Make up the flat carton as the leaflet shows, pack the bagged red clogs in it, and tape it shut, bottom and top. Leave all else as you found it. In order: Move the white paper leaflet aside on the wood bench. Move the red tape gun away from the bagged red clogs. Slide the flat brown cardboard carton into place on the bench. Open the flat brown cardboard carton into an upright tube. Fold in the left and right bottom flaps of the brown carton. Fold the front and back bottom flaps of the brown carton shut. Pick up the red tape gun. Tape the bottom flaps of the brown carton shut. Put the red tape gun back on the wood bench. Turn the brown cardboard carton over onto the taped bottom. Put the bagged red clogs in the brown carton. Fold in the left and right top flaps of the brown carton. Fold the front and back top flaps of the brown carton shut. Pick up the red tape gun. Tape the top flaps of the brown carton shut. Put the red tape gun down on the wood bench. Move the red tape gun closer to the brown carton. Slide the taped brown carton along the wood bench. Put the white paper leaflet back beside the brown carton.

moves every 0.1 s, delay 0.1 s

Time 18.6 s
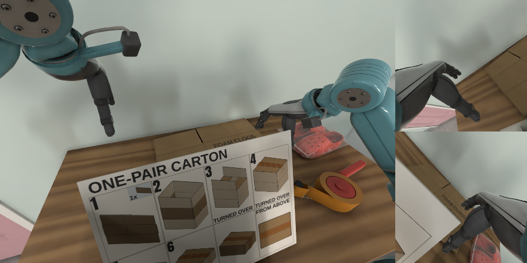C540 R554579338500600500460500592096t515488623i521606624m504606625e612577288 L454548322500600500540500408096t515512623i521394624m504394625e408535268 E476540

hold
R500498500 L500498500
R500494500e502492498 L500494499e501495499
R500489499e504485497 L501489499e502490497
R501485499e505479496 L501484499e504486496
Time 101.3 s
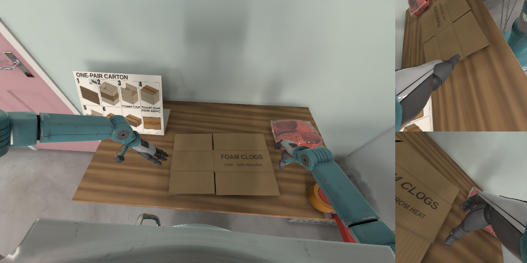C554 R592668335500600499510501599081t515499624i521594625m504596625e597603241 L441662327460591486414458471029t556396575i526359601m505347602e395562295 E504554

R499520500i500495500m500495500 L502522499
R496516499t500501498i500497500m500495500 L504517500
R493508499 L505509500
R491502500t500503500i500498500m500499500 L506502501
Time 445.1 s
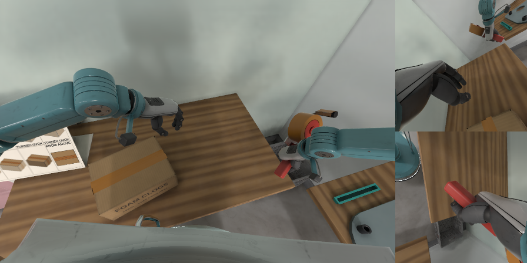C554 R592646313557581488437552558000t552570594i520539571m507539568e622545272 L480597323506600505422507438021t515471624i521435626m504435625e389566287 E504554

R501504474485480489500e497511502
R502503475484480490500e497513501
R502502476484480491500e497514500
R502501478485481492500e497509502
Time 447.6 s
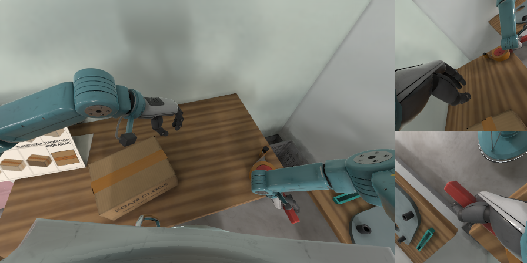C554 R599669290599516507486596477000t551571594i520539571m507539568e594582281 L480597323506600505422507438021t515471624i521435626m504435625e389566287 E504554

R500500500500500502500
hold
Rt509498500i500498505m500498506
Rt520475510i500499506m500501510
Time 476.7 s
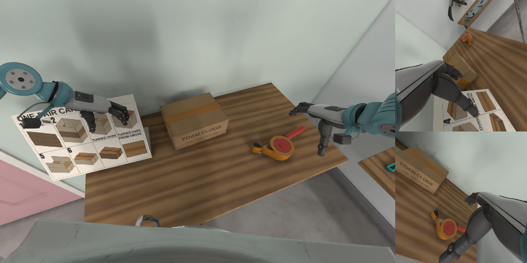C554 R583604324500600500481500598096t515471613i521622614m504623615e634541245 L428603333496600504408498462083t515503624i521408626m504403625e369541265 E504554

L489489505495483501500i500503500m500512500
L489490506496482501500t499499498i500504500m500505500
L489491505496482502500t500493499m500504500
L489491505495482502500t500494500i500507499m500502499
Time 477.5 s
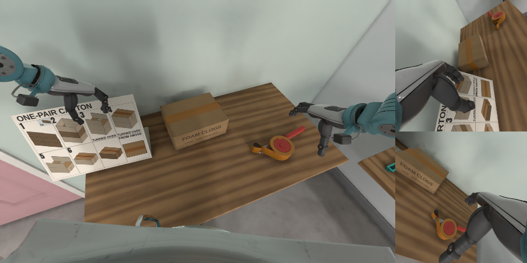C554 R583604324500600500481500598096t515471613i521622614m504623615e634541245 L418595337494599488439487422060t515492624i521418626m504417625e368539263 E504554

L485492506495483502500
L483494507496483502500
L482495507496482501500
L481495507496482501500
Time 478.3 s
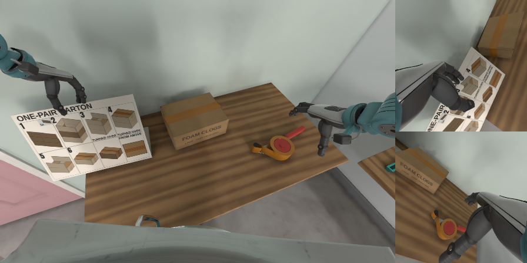C554 R583604324500600500481500598096t515471613i521622614m504623615e634541245 L403590342501596472487472405058t515490624i521417626m504417625e369538266 E504554

L477497508495482502500
L477498512495483501500
L476501518495484501500
L479505528494488501500
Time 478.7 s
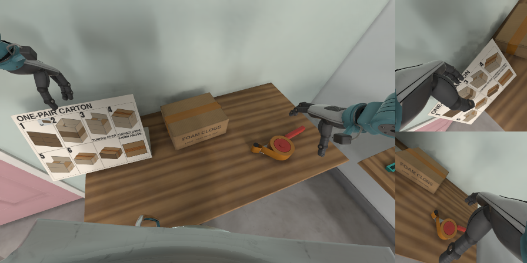C554 R583604324500600500481500598096t515471613i521622614m504623615e634541245 L393589346507594466512466407058t515490624i521417626m504417625e371536270 E504554

L484510536493493500500
L489516537493497499500
L492522531494500499500
L495527518496501500500
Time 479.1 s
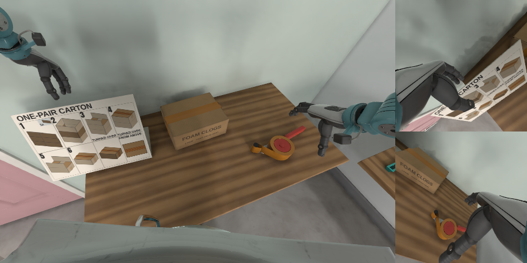C554 R583604324500600500481500598096t515471613i521622614m504623615e634541245 L386592359513590458524456413058t515490624i521417626m504417625e381537286 E504554

L498527507497501500500
L499518501498500500500
hold
hold
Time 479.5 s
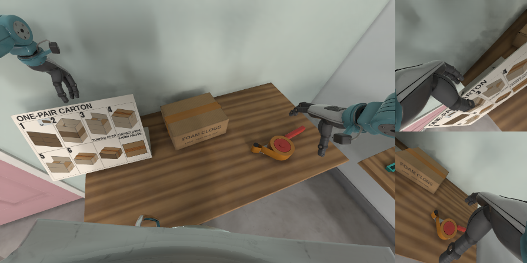C554 R583604324500600500481500598096t515471613i521622614m504623615e634541245 L385602363513587453523451416058t515490624i521417626m504417625e389542294 E504554

hold
L501510497
L502520493
L502523491
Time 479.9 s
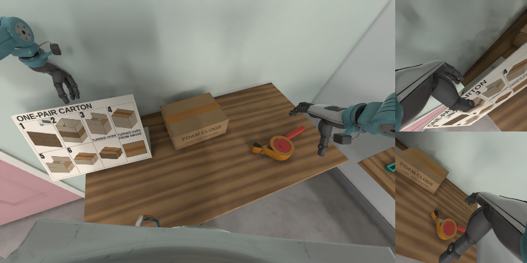C554 R583604324500600500481500598096t515471613i521622614m504623615e634541245 L385604363513587453523451416058t515490624i521417626m504417625e388542294 E504554

L502520491
L502518491
L502515491e494502494
L501509495
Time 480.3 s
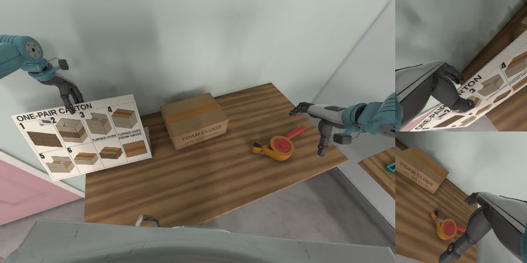C554 R583604324500600500481500598096t515471613i521622614m504623615e634541245 L386613359513587453523451416058t515490624i521417626m504417625e385546290 E504554

hold
hold
hold
Lt500498500i500502500m500503500
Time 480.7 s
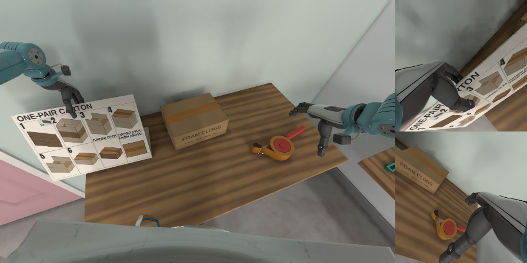C554 R583604324500600500481500598096t515471613i521622614m504623615e634541245 L386615358513587453523451416058t515490624i521417626m504417625e384546289 E504554

Lt500495500i500505500m500505500
Lm500505500
Lt500496500i500505500m500505500
Lt500496500i500505500m500505500
Lt500496500i500506500m500505500
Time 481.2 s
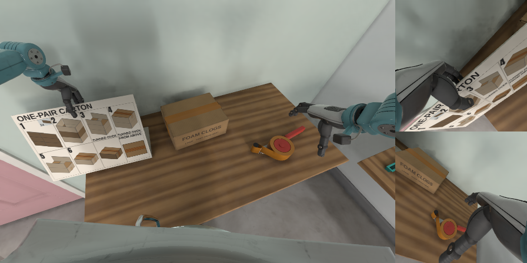C554 R583604324500600500481500598096t515471613i521622614m504623615e634541245 L386615358513587453523451416048t515485624i521422626m504422626e384546289 E504554

Lt500496500i500506500m500505500
Lt500496500i500506500m500506500
Lt500496500i500506500m500505500
Lt499496500i500506500m500506500
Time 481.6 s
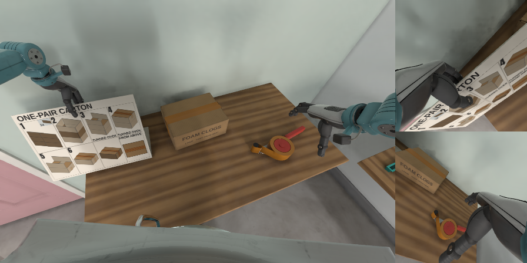C554 R583604324500600500481500598096t515471613i521622614m504623615e634541245 L386615358513587453523451416037t516481624i521429626m504428626e384546289 E504554

Lt499495500i500506500m500506500
Lt500495500i500506500m500506500
Lt500495500i500506500m500506500
Lt500495500i500507500m500506500
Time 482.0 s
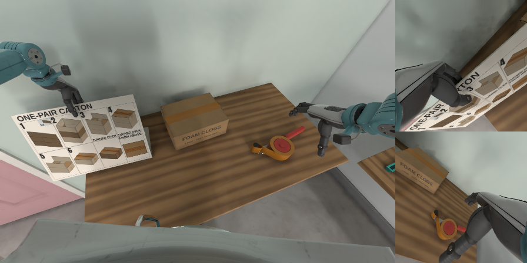C554 R583604324500600500481500598096t515471613i521622614m504623615e634541245 L386615358513587453523451416025t515476625i521436626m504436626e384546289 E504554

Lt500495500i500507500m500506500
Lt500495500i500507500m500506500
Lt500495500i500507500m500506500
Lt500494500m500506500
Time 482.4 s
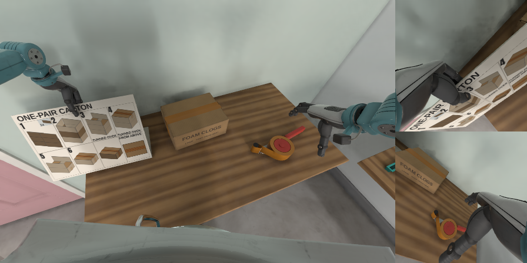C554 R583604324500600500481500598096t515471613i521622614m504623615e634541245 L386615358513587453523451416012t515470625i521444626m504443626e384546289 E504554

Lt500494500i500504499m500505500
Lt500494500
Lt500494500m500502499
Lt500493498i499506498m500503498
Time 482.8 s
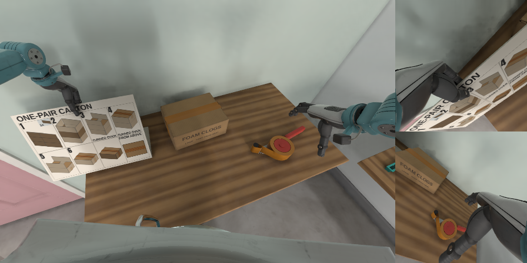C554 R583604324500600500481500598096t515471613i521622614m504623615e634541245 L386615358513587453523451416001t515464625i522448626m504448626e385546289 E504554

Lt502481492i498516494m501508496
Lt504470484i497524488m501513493
Lt504467482i496525486m501514492
L500499500t504465482i495525487m501513493
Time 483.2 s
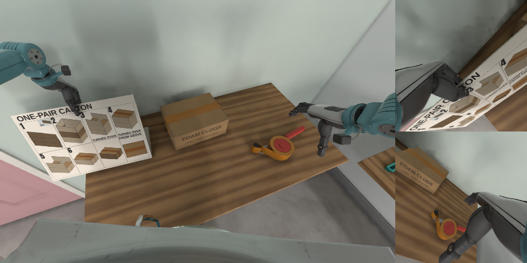C554 R583604324500600500481500598096t515471613i521622614m504623615e634541245 L386615358513587453523451416000t516462624i523450625m504450625e385546289 E504554

L500493500498501500500
L500486500497501499500
L501482501496500499500
L501481500496500499500
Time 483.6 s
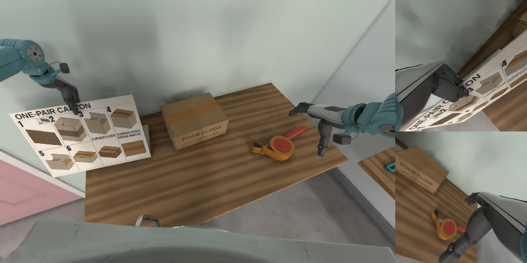C554 R583604324500600500481500598096t515471613i521622614m504623615e634541245 L386613358513586451522449417000t515463624i522452625m505450625e385545290 E504554

L500481501496500499500
L499482501496500499500
L500489501497500499500t505464481i497522488
hold
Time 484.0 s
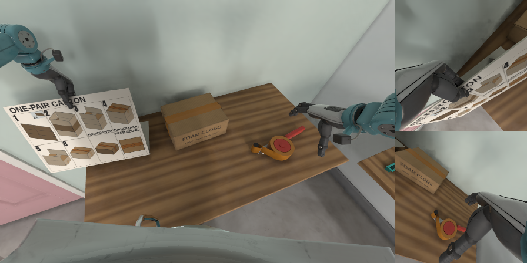C554 R583604324500600500481500598096t515471613i521622614m504623615e634541245 L386605358514583446522445420000t515463624i522452625m505450625e387543293 E504554

hold
hold
L509500483
L517500466499499500500
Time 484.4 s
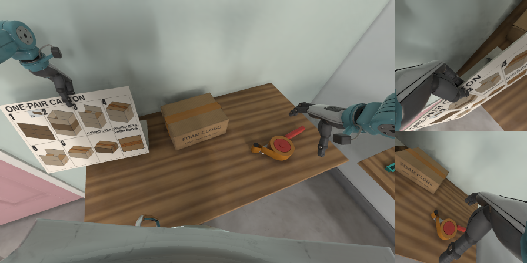C554 R583604324500600500481500598096t515471613i521622614m504623615e634541245 L386604358515583446521444420000t515463624i521452625m505450625e388542293 E504554

L519499456
L520498455500499499500
L519499457500499499500
L518499458499498499500
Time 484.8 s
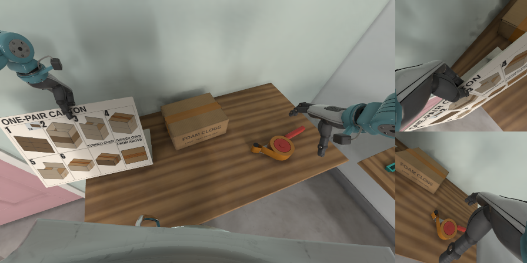C554 R583604324500600500481500598096t515471613i521622614m504623615e634541245 L394604342515583446522444420000t515463624i521452625m505450625e376542278 E504554

L518499458
L519499458
L523499461499498499500
L527499465499497499500
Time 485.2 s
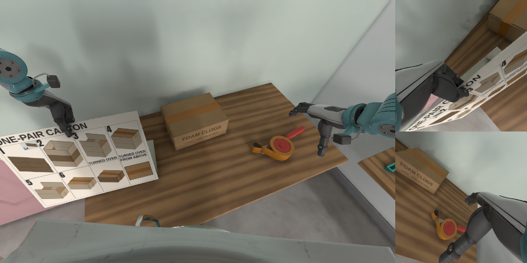C554 R583604324500600500481500598096t515471613i521622614m504623615e634541245 L401604324516583446524444421000t515463624i521452625m505450625e369541264 E504554

L531499468499497500500t506464481
L533498471499497500500
L537498474499497499500
L540499478499497499500
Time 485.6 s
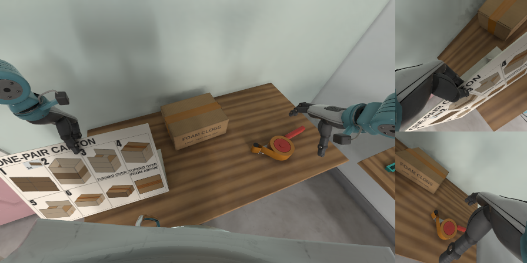C554 R583604324500600500481500598096t515471613i521622614m504623615e634541245 L414604310518583447527444422000t515463624i521452625m505450625e367540259 E504554

L544500485499497499500e506499522
L547499492e512500533
L548497502499498500500
L548497508499498500500
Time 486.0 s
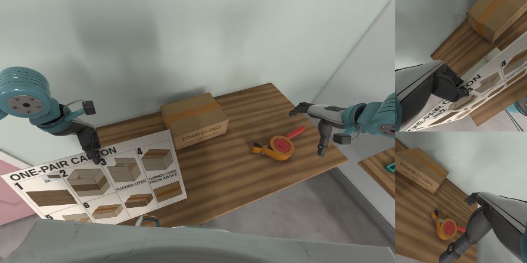C554 R583604324500600500481500598096t515471613i521622614m504623615e634541245 L432604303520583448530444423000t515463624i521451625m505451625e370540267 E504554

L548498512
L549499514500499499500
L549500515500498499500e538503543
L548501515e540502539
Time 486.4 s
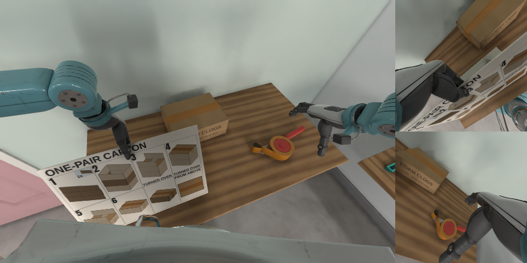C554 R583604324500600500481500598096t515471613i521622614m504623615e634541245 L453603307521582448531443424000t515463624i521452625m505451625e382543287 E504554

L548500514500499500500e541501535
L548500512500499500500
L548500511500498499500
L548501512500498499500
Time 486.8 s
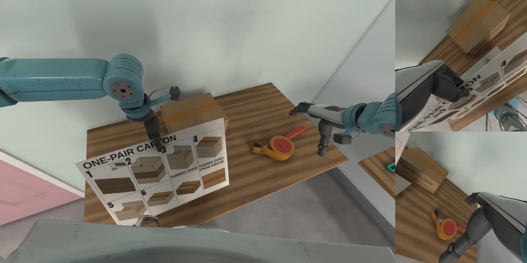C554 R583604324500600500481500598096t515471613i521622614m504623615e634541245 L474603313522582448533443425000t515463624i521451625m505451625e400543303 E504554

L546503511
L541506510
L525512506501499499500
L509518503
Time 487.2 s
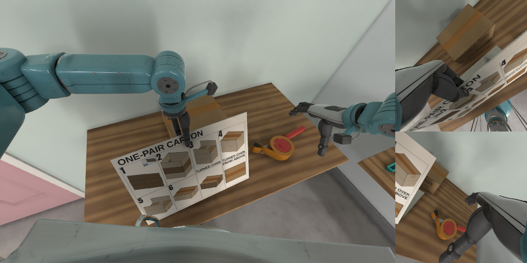C554 R583604324500600500481500598096t515471613i521622614m504623615e634541245 L493605317523582448534443425000t515463624i521452625m505451625e419546310 E504554

L498519504
L495516508e499504499
L495511510501500501500
L495507511
